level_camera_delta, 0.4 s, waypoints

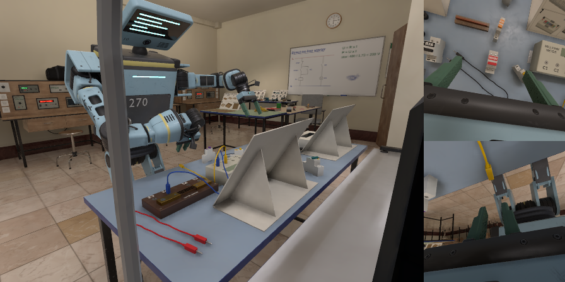R -150 292 1045, -36 76 55, -82 3 -58, 26. L 224 146 1219, 36 87 -34, -69 0 -72, 110. Base. Camera 390, 0 24 97, 100 1 0

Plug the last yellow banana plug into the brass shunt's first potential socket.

R498581502504501508500 L500500500 B500500500
